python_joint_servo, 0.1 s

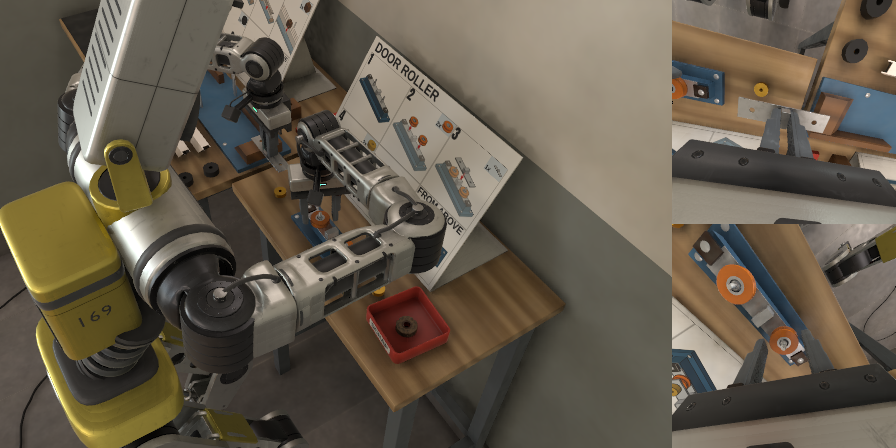R joints 84 3 -94 91 -96 85 -157, 377 67 53, 0 0 -100, -91 42 0, 47. L joints 74 62 -74 121 85 -95 56, 372 244 97, 0 0 -100, 4 100 0, 11. Torso joints 345. Base. Camera -83 -646 970, 38 55 -74, 83 -56 1
right.servo_j([1.469, 0.056, -1.648, 1.583, -1.676, 1.488, -2.739])
right.gripper.move(0.047)
left.servo_j([1.292, 1.083, -1.290, 2.113, 1.476, -1.667, 0.972])
left.gripper.move(0.011)
torso.move(0.345)
base.move(0.000, 0.000, 0.000)

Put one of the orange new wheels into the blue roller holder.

right.servo_j([1.497, 0.054, -1.623, 1.589, -1.647, 1.515, -2.727])
left.gripper.move(0.000)
